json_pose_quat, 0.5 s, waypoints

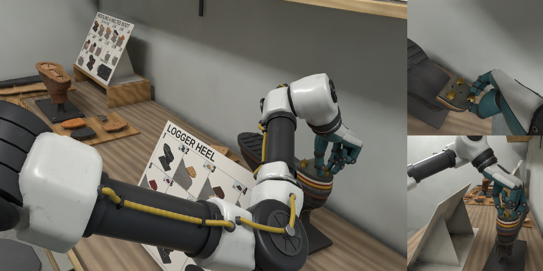R 462 -641 238, 1 0 -100, 58 -82 0, 21, tips 15 29 125, 24 65 126, 7 64 125, -10 41 60, -22 40 55. Base. Camera -267 -396 658, 90 4 -44, 7 -100 4
{"arm": {"position": [0.462, -0.641, 0.238], "rotation": [0.001, 0.953, 0.303, 0.004], "gripper": 0.021, "thumb": [0.015, 0.029, 0.125], "index": [0.024, 0.065, 0.126], "middle": [0.007, 0.064, 0.125], "ring": [-0.010, 0.041, 0.060], "little": [-0.022, 0.040, 0.055]}, "base": [0.000, 0.000, 0.000]}

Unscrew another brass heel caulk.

{"arm": {"position": [0.463, -0.638, 0.238], "rotation": [-0.001, 0.982, -0.190, -0.001], "index": [0.023, 0.065, 0.126], "ring": [-0.010, 0.040, 0.066], "little": [-0.022, 0.040, 0.058]}}
